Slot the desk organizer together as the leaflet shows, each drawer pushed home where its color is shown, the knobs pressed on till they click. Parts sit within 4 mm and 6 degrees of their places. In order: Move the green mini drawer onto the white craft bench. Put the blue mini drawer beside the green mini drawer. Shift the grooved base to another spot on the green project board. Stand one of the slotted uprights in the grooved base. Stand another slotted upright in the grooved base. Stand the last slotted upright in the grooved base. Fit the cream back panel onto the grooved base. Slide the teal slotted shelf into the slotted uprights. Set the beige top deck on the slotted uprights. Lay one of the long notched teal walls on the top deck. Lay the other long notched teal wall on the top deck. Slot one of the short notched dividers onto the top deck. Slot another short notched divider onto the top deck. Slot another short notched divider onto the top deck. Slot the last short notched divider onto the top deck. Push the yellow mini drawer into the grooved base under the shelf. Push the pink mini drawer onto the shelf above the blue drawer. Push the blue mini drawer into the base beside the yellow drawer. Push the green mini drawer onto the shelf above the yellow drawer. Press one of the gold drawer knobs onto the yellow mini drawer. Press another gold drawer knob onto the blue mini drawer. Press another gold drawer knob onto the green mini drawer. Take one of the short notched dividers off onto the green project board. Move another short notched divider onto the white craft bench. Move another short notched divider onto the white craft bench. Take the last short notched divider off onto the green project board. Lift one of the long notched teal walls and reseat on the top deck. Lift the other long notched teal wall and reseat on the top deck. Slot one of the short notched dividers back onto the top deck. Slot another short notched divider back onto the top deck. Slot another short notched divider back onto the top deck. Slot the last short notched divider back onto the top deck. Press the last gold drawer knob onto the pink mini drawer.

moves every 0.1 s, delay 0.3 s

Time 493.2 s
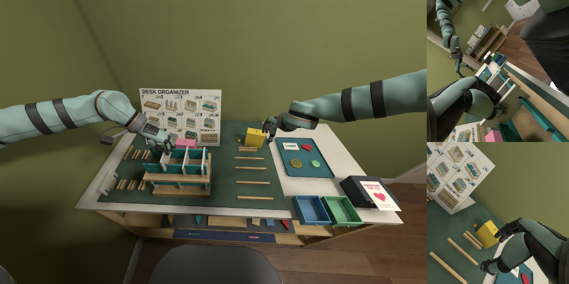C547 R551600349491600500506500600050t513508605i518570606m503570606e598514283 L457595327504600503401504511001t512467605i517454605m503454605e379543283

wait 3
L500499500
hold
L501500499
L501500499
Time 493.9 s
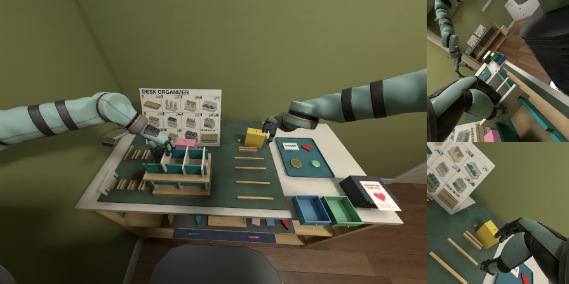C547 R551600349491600500506500600050t513508605i518570606m503570606e598514283 L457597327504600503401504511001t512467605i517454605m503454605e379544283

L500500499
L500501498
L501501498
L501501499
